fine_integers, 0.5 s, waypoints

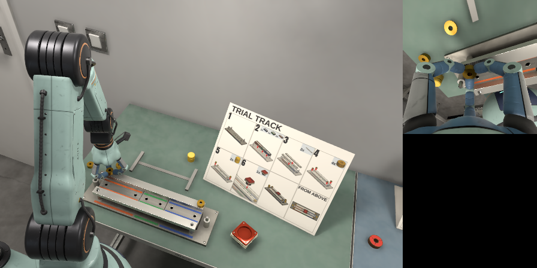R 323 113 59, 0 0 -100, -76 -65 0, 19, tips 0 -19 132, 15 8 132, -15 8 132. Base. Camera -270 -376 1011, 67 20 -71, 34 -94 6
32338,11328,5878,-28474,13169,-24,1907,0,-1887,13183,1516,790,13204,-1455,808,13178,0,0,0

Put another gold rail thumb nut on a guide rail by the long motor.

32362,11362,5830,-28492,13133,-26,2877,0,-2360,13195,1881,1008,13229,-1928,1105,13211,-36,4,1
